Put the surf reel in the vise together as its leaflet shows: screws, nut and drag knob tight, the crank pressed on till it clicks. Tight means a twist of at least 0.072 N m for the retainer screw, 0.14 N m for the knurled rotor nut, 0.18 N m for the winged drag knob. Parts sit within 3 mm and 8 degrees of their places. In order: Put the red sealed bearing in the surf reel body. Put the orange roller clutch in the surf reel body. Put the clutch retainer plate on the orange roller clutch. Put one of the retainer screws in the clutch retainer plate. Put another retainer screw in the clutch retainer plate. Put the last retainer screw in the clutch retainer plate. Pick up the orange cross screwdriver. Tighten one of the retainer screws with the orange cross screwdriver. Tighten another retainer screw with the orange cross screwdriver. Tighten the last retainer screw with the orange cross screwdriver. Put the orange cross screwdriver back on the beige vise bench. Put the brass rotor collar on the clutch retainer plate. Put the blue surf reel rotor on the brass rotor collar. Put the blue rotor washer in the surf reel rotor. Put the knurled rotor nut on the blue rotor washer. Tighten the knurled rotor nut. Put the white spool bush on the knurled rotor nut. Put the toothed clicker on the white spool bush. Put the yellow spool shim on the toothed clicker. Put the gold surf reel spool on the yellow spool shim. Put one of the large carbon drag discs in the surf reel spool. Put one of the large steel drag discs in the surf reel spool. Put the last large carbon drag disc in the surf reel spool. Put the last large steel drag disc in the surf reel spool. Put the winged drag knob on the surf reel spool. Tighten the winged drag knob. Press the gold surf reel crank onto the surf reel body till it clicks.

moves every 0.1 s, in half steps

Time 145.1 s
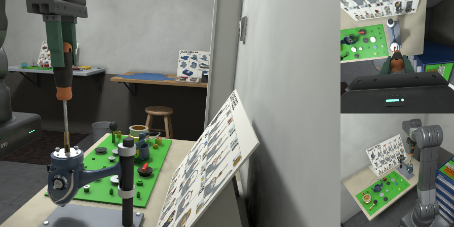C514 R454514380504600500493500400031e393423444

R498498506500382500500
R496498505498382499500
R497498503498382499500
R496498505500382500500
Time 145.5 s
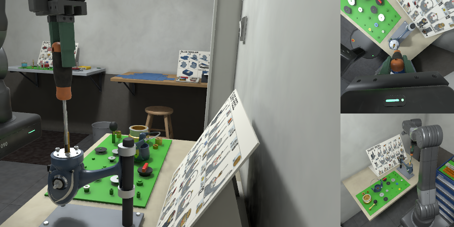C514 R454514381503600503573500432031e393423444

R497500503500390500500
R497508503500432500500
R497516503500476500500
R497512503
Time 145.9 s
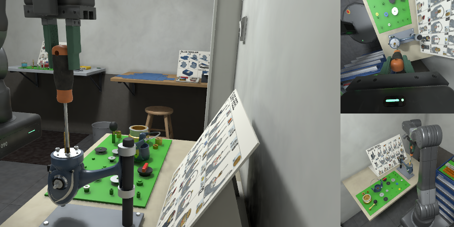C514 R454515381502600503595499467031e394424443

hold
hold
R500508503502548501500
R502508501502596501500
